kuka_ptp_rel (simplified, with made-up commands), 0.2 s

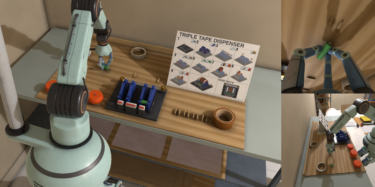R joints -13 46 85 -3 42 18, 544 127 36, 0 0 -100, 100 -6 0, 11, tips 0 -26 147, 6 4 147, -7 4 146. Torso joints 280. Base. Camera -612 -445 1035, 69 21 -69, 32 -95 3

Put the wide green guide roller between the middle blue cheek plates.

PTP_REL {A1 0.02, A2 -0.75, A3 0.12, A4 0.04, A5 0.65, A6 -0.06}
GRIP(0.6)
